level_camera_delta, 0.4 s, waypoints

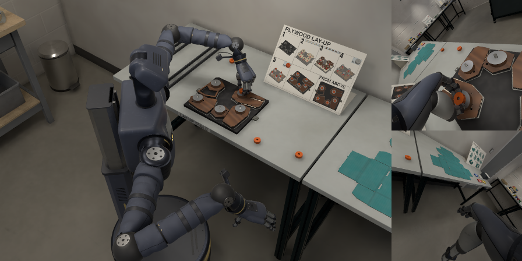R 141 1196 719, 0 100 0, 100 0 8, 96, tips 15 -12 123, 21 106 124, 4 106 125, -13 107 122, -28 104 102. L 174 1287 1506, 0 100 1, -44 -1 90, 23, tips 17 -26 124, 24 -65 125, 6 -63 125, -10 -43 55, -22 -42 51. Base. Camera 1351, -3 72 69, 100 4 0

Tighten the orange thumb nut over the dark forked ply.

R500500500t500500500i500500500r500500500 L498500499500598500484t499472490i497515495m500512495r500500500l500500500 B500500500
